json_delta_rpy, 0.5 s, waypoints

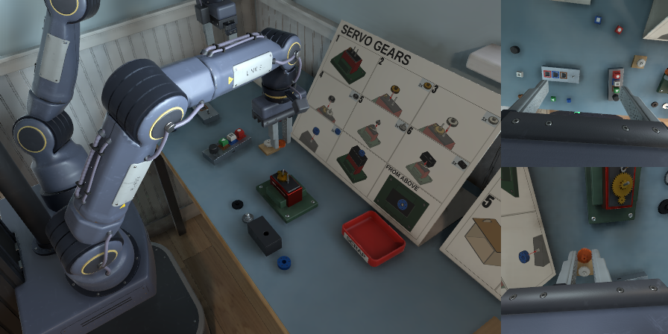R 516 -190 75, -1 0 -100, -100 1 1, 22. L 512 48 208, 0 0 -100, 0 -100 0, 110. Base. Camera 129 -775 662, 33 64 -69, 85 -53 -8

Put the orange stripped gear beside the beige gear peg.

{"right": {"position": {"x": 0.0, "y": 0.1, "z": -49.4}, "rotation": {"roll": 0.2, "pitch": -0.6, "yaw": -0.3}, "grip": 0.17}, "left": {"position": {"x": -0.3, "y": -0.4, "z": 0.2}, "rotation": {"roll": 0.0, "pitch": -0.1, "yaw": 0.0}}, "base": {"forward": 0.3, "left": -0.1, "turn_left": 0.0}}
